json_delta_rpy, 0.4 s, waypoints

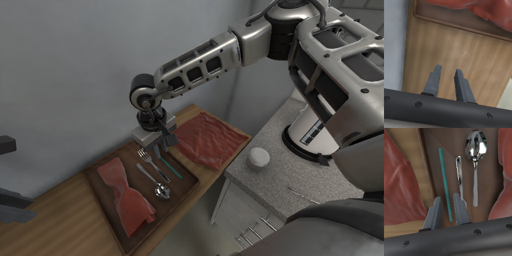R 396 -39 74, 1 1 -100, -49 87 0, 21. L 329 258 113, 5 -12 -99, -92 -40 0, 26. Base. Head -22 45. Camera 115 -30 441, 66 -27 -71, -37 -93 0

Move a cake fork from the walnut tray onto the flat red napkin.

{"right": {"position": {"x": -4.9, "y": 35.0, "z": -19.6}, "rotation": {"roll": -0.1, "pitch": 0.4, "yaw": -5.8}}, "left": {"position": {"x": -0.1, "y": 0.1, "z": -0.1}}, "base": {"forward": 0.1, "left": 0.0, "turn_left": 0.0}, "head": {"pan": 0.1, "tilt": 0.0}}
